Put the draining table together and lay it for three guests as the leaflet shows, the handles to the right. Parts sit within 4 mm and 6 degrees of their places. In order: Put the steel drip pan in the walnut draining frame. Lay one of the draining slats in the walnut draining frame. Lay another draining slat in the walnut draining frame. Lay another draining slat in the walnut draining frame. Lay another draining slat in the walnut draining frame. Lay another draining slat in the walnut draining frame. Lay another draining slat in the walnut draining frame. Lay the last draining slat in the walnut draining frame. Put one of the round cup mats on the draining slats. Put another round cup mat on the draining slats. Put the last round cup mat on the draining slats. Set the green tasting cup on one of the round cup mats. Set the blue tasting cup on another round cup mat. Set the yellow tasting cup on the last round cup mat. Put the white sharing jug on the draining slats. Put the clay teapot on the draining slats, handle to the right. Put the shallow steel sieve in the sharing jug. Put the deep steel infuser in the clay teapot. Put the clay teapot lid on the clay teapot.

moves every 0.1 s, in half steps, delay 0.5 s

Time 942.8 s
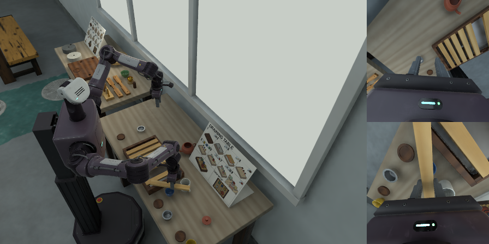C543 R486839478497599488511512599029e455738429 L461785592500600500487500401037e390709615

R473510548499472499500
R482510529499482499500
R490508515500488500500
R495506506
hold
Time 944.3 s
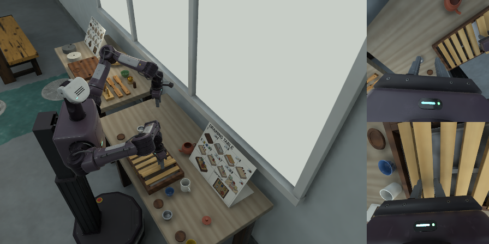C543 R468844513509598480447521582029e456738464 L461785593500600500487500401037e390709616

R497510497
R499508499
R501504499
R504502501
R503502500501500499500
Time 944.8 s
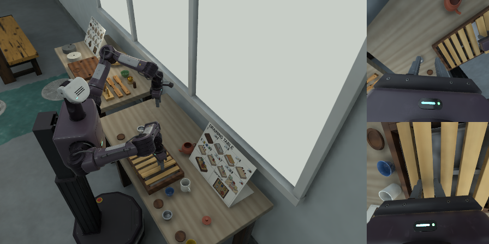C543 R468845512509598480447521582029e456738463 L461785593500600500487500401037e390709616

R500504500503500497500
R497504503504500498500
R495502503504500501500
R495504503512498508500
R497506500518500510500
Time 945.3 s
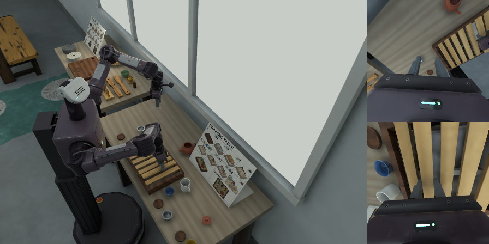C543 R468847513509598480447521582029e456740464 L461785593500600500487500401037e390708616

R496508499519500512500
R496508499518500513500
R497506497513500509500
R497502497507500504500
R497502497503500503500
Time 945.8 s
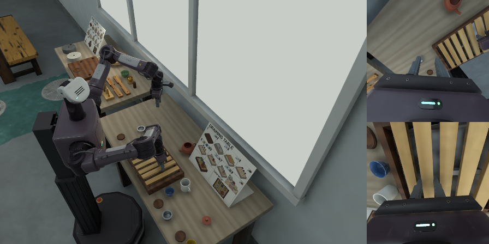C543 R468849513507599487446515583029e457740461 L461785593500600500487500401037e391709615

hold
hold
R497502497499500501515
R497502497499500501508
hold
